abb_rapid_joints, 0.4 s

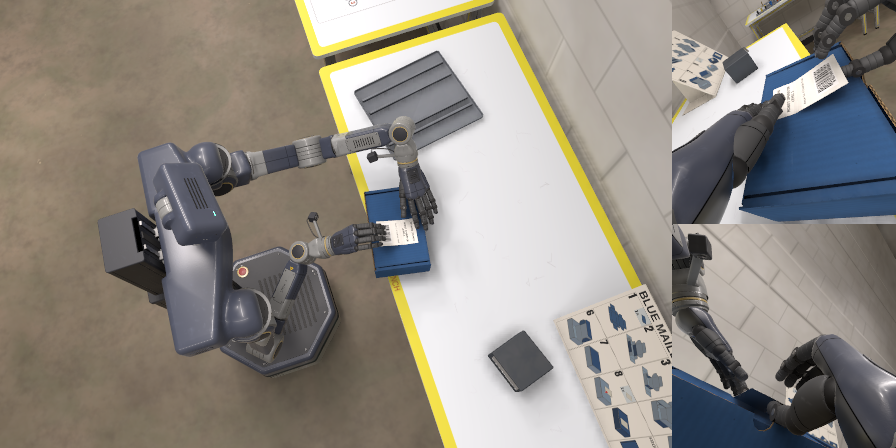R joints -5 -5 -42 110 -107 -54 88, 468 -52 918, 95 -14 -29, 28 -10 95, 25, tips 15 26 124, 21 66 125, 4 66 125, -13 67 122, -28 68 109. L joints 7 68 -31 47 74 -96 -55, 578 24 861, -16 -14 -98, -10 99 -12, 28, tips 56 -104 74, 26 -141 101, 5 -153 101, -19 -143 98, -40 -123 85. Torso joints 443. Base. Camera 351 -514 2353, 0 34 -94, 95 -30 -10
T_ROB_R: MoveAbsJ [-5.5,-5.3,-41.6,110.4,-106.9,-53.8,87.6], vmax, fine, tool0;
T_ROB_R: g_MoveTo 25.1;
T_ROB_R: Set_thumb [15.0,25.9,124.4];
T_ROB_R: Set_index [20.7,66.1,125.0];
T_ROB_R: Set_middle [4.4,66.1,125.4];
T_ROB_R: Set_ring [-12.5,66.8,121.6];
T_ROB_R: Set_little [-27.5,68.5,109.2];
T_ROB_L: MoveAbsJ [7.2,67.7,-31.0,47.4,74.5,-95.7,-54.9], vmax, fine, tool0;
T_ROB_L: g_MoveTo 28.1;
T_ROB_L: Set_thumb [55.7,-103.9,74.3];
T_ROB_L: Set_index [26.4,-140.6,100.6];
T_ROB_L: Set_middle [5.0,-153.4,101.5];
T_ROB_L: Set_ring [-18.7,-143.4,98.4];
T_ROB_L: Set_little [-39.7,-122.8,84.8];
Set_torso [442.6];
Set_base [0.0,0.0,0.0];

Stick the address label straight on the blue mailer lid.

T_ROB_R: MoveAbsJ [-6.0,-6.3,-41.8,110.8,-107.8,-54.4,87.8], vmax, fine, tool0;
T_ROB_R: g_MoveTo 26.3;
T_ROB_R: Set_thumb [14.9,24.1,124.8];
T_ROB_R: Set_index [20.6,66.3,125.0];
T_ROB_R: Set_middle [4.5,65.6,125.2];
T_ROB_R: Set_ring [-12.8,66.4,121.6];
T_ROB_R: Set_little [-27.5,68.7,109.2];
T_ROB_L: MoveAbsJ [7.0,68.0,-31.2,47.3,74.1,-95.8,-54.5], vmax, fine, tool0;
T_ROB_L: g_MoveTo 28.4;
T_ROB_L: Set_thumb [55.7,-103.9,74.2];
T_ROB_L: Set_index [26.4,-144.0,95.2];
T_ROB_L: Set_middle [3.9,-153.1,101.8];
T_ROB_L: Set_ring [-17.3,-145.0,97.7];
Set_base [-0.1,0.0,0.0];
